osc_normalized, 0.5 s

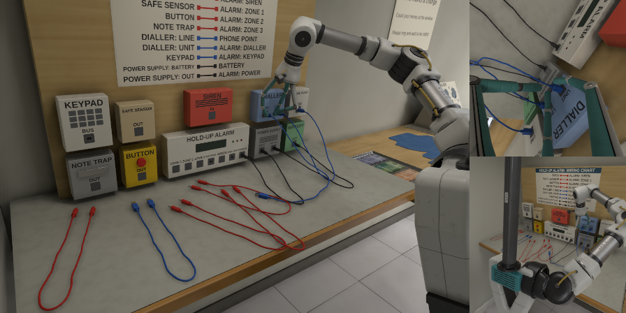R 700 -138 197, 34 -5 -94, 93 -13 34, 27, tips 0 -19 167, 17 10 200, -18 10 200. Base. Camera -26 717 495, 67 -63 -39, -67 -74 5

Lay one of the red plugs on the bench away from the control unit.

[-0.218, 0.524, -0.051, 0.004, -0.001, 0.245, 0.69, 0.000, 0.000, 0.000, 0.000, 0.000, 0.000, 0.000, 0.000, 0.000, 0.000, 0.000, 0.000]
